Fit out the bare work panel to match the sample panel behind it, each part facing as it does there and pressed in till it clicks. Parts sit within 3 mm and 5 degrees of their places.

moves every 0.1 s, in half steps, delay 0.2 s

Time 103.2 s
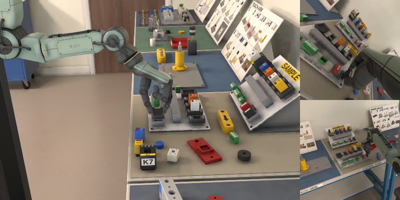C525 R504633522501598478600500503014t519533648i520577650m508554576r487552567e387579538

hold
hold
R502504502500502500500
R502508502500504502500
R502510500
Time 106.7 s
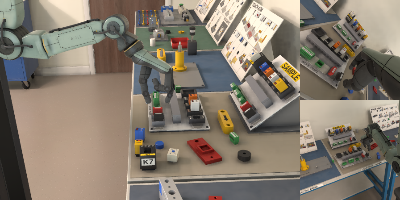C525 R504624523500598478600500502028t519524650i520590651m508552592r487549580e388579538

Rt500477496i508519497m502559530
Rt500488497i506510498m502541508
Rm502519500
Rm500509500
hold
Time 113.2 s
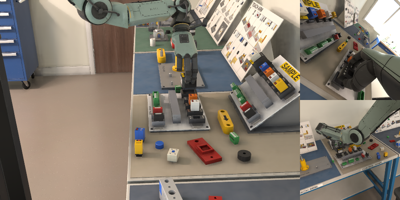C525 R534627576500600499505499400039t519527648i530585650m509585650r487552567e452559566

R498506500
R500502500
R500502500
hold
hold
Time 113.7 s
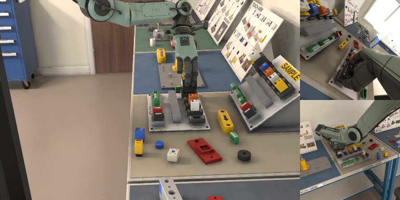C525 R534630577500600500504500400039t519527648i530585650m509585650r487552567e454557568

R500502498498502502500
R500506496496504502500t503528492m499486495
R502506498
R500510500
R498514500
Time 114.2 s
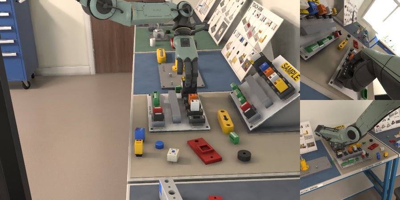C525 R534631577499600498502498400039t519527648i530585650m508585650r487552567e455556568

R500514500
R500514500
R500516500t504530491
hold
Rt504532490i499483496m499484495
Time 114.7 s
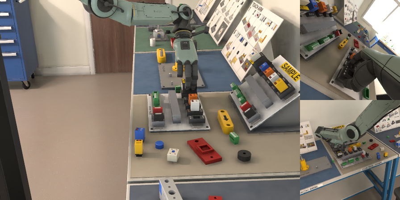C525 R534634577499600498502498400039t519527648i530585650m508585649r487552567e457555569

R500510500t504534490
R500504500
hold
hold
Rt503525494i499487497m500488496
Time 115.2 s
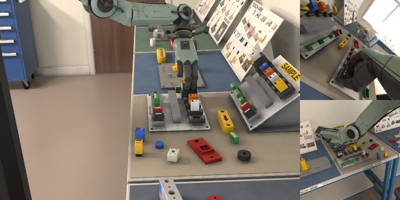C525 R534634577499600498502498400039t519527648i531585650m508585650r487552567e456555569

R498504498t501508499i500496499m500496499
R500502500t500499500i500501500m499500500
R500498500m500501500
R498488500i500501500m500501500
R496474496t500500499m500501500
R488466476t500498500i500503500m500503500
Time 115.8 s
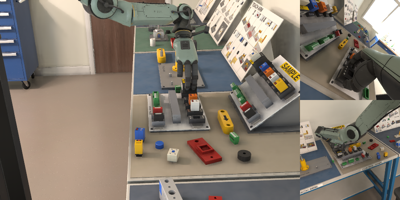C525 R534633577499600498502498400043t519525649i531587650m508587650r487552567e456555569

R478464454500502500500t500495500i500505500m500505500r500499503
R468470434t500497500m500504500r500499506
R459482414t500498500r500499506
R451492398500502502500t500501500r500499507
R445496392t500501500r500499506
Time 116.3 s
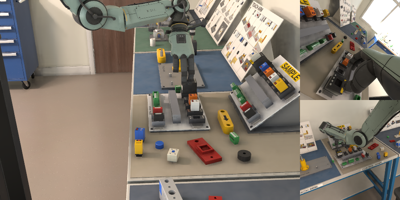C525 R529624566499600499502499400053t519519648i531592650m508592650r487550572e448563562

R441498390498502500500r500499504
R439502386498502500500r500499502
R441504384500502500500r500499501
R443506384
R443508384498504500500
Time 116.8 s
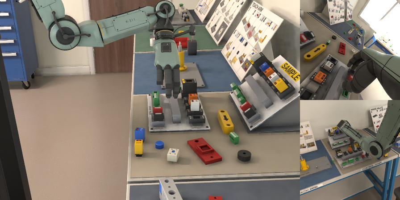C525 R514624535499600500500500400053t519520648i531592650m508592650r487549579e429574546

R445512386
R445516388498502500500
R443520390498502500500
R445526394
R451538400
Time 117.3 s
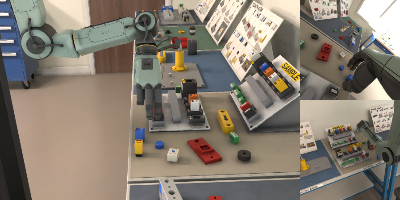C525 R499627504499600501498501400053t519520648i531592650m508592650r487548579e411578537

R461546418498502500500
R478546452
R492540482
R498528496
R500518500
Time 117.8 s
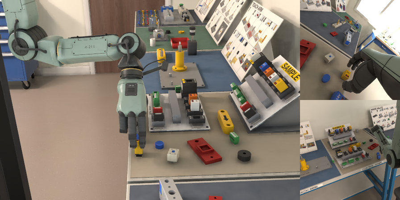C525 R489637483499600501497501400053t519520648i531592650m508592650r487548579e402579536

R500510500498500498500
R500506500
hold
R500500500
hold
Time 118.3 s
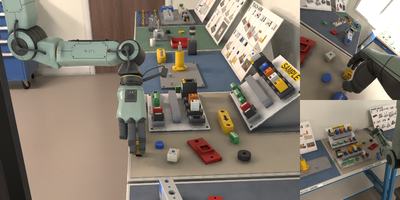C525 R489641483500600500497500400053t519520648i531592650m508592650r487548579e402579536

hold
R500502496500502500500t500502500i500498500m500498500
R500504494t500506500i500494500m500494500
Rt500509500i500491500m501491500
R500500500t500511500i500490500m501490500
Rt500510500i500489500m500489500
Rt500509500i500495500m500495500
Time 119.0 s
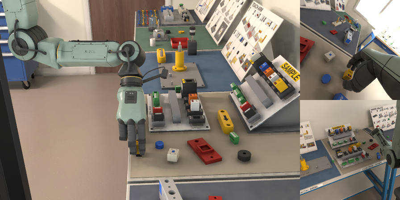C525 R489642482500600500496500400042t520525648i531586650m508586650r487548579e402579536

Rt500502500i500495500m500495500
Rt500502499i499497499m500497499
Rt501510497i499493498m499494497r500501497
R500498500t502519494i498491497m499491496r500500496
R500486500t502521494
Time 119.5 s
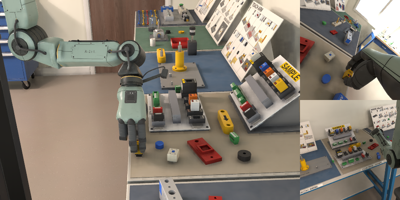C525 R489641482500600500496500400025t519533649i531577650m508577650r487548579e402579536

R502472502500498500500t502521494i499490497m500490497r500500497
R514450514500486500500i499489497r500500497
R528434526500472500500r500500497
R544442540500456502500m499490496r500501497
R556458550500444502500r500501497
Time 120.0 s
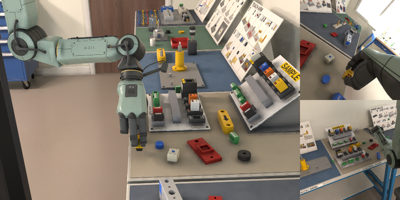C525 R490635483500600500501500400023t520534648i531576650m508576650r487549574e402579536

R562472552500438500500
R562480552500436498500r500501497
R560488554502438498500
R560492554502438500500
R562496554502436500500t501520494r500501499
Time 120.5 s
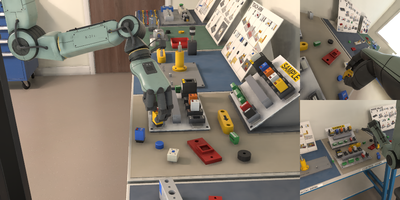C525 R505624497499600498551499414023t520534648i531576650m508576650r487550570e402579536

R564498556502436498500
R562504556502438498500
R562508554502438498500
R562514552502440498500
R558518548502446498500
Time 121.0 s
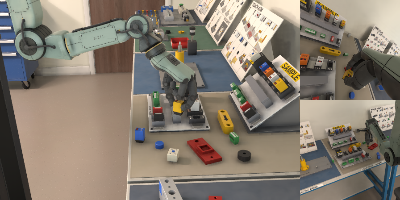C525 R522623513499600498591500458023t519534648i531576650m508576650r487551568e409579535

R542522534502458498500
R526524520502474498500
R512522510502488498500
R504516506502494498500
R500510502
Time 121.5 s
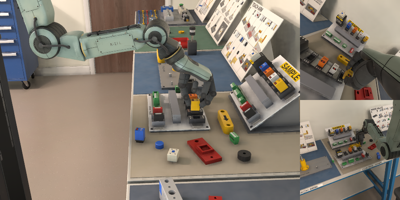C525 R535628524500600498600500501023t519534648i531576650m508576650r487551568e420577533

R500506500
R500504498
hold
R500500500
hold
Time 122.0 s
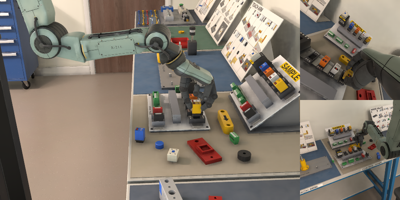C525 R536631525501600499600499504023t519534648i531576650m508576650r487551568e420577533

hold
R502504500502500498500
R504510500
R502512500
R502510500
R500514500500498500500
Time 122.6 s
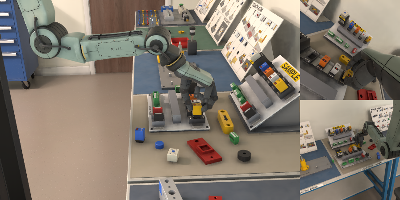C525 R536633525501600500600499503023t519534648i531576650m508576650r487551568e420577533

R500518500
R500524500
R500526500
R500522500
R498518500
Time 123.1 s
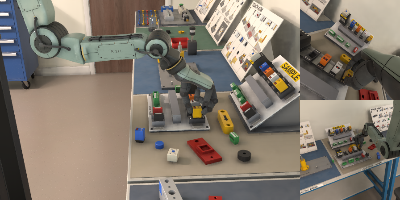C525 R536635525502600500600498504022t519534648i531575650m508575649r487551568e421577533

R498512500
R498504500
hold
hold
R498504500
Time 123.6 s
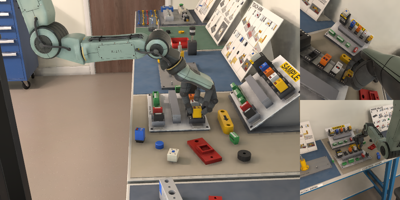C525 R536635525502600500600498504023t519534648i531575650m508575649r487551568e420577533

hold
Rt502515496i499492498m500493497
Rt500505499i500497499m500498499
R500502500t500499500i500501500m500501500
R500500500
R500498500i500501500m500501500
R498488500t500499500i500501500m500501500
R496474496t500497500i500503500m500503500
R488462474500506500500t500493500i500508500m500508500r500499503
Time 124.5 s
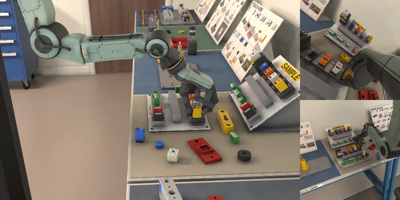C525 R536635525501600500600499504027t519532648i531577650m508577650r487551568e420577533

R476458446500510500500t500492500i499510500m500509500r500498507
R461468418500514500500t500496500i500507500r500497508
R453486398500518502500r500499507
R449500392500520502500r500500505
R451508392498518502500r500500503
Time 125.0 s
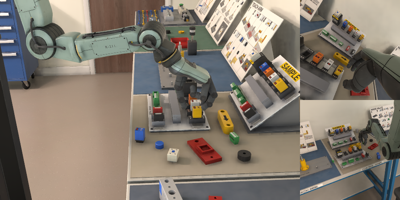C525 R531626514502600500600498497044t519524648i531588650m508587650r487549574e417578532

R453522394498518502500
R453534398498518502500r500500501
R459550416498516502500
R470562434498512502500
R484558462
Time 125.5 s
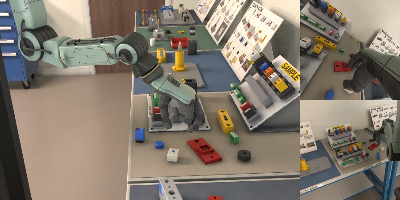C525 R518630484501600500598499480044t519524648i531588650m508588650r487548579e412578529

R496542488498504500500
R502528500
R500518500498500500500
R500510500
R500504500
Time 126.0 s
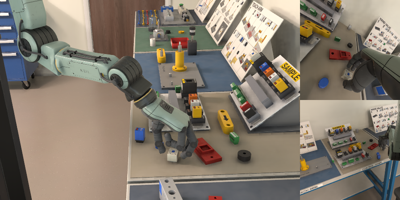C525 R514643475500600500596500474044t519525648i531588650m508588650r487549580e412578527

R500502500
hold
hold
R502502502t500501501i500498500m500498500
R502504502t500504501i500494500m500495500
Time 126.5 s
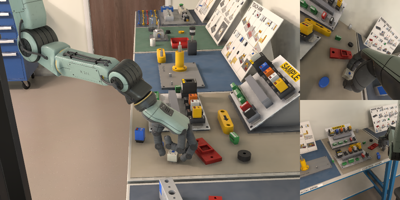C525 R514644475500600499597500474044t519525648i531588650m508588650r487549580e412578527

Rt500508500i500491500m500491500
Rt500510500i500490500m500490500
Rt500511500i500494500m500495500
Rt500504500i500494500m500495500
Rt501506498i499496499m500496498
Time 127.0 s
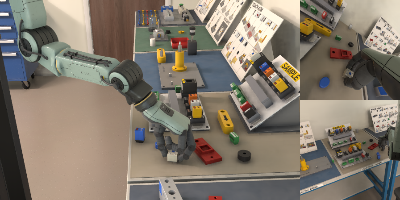C525 R514645475500600499597500474026t519533649i531578650m508578650r487549580e413578527

R500498500t502520493i498489496m500489495r500500497
R500488500t504532488i497485494m499486493r500500496
R500470504500498500500t503530489i498486495
R502444520500490500500t503531488i498485495m499486494r500500497
R506424542500480500500t504533487i498484494m499485493r500500497
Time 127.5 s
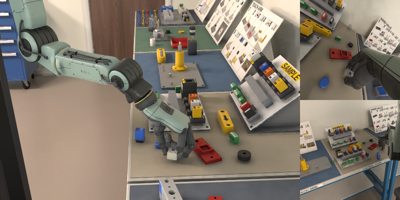C525 R514643475500600499597500474022t519535648i531576650m508576649r487549576e412578527

R512428568500466500500t504532488r500500497
R517444590500452502500r500501497
R523460602500446502500t503531488i498484495m500485494r500501497
R525468604502444500500
R523474604502444500500t503530489i498485495m499486494r500501497
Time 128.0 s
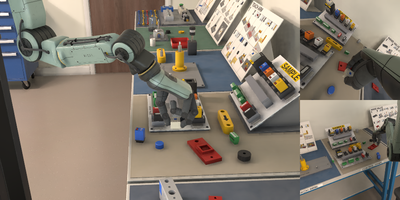C525 R517626493501600498600500504022t519535648i531576649m508576649r487549572e412578529

R523478604502444500500
R523482606502444502500t503528490i497486495m499486494r500501498
R523488608502444502500t503527490r500501499
R525490608504444500500m500487494
R523492608504444500500
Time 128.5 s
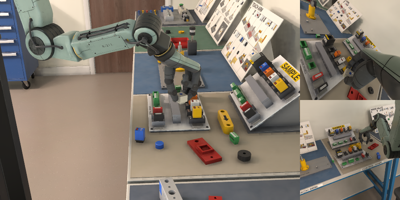C525 R523619522501600498584501554022t519535648i531576650m508576650r487551568e418577529

R523494608502444500500
R523496606502444500500t503530489i498485495m499486494
R523500608502442500500
R523504606502444500500
R523508604502446500500
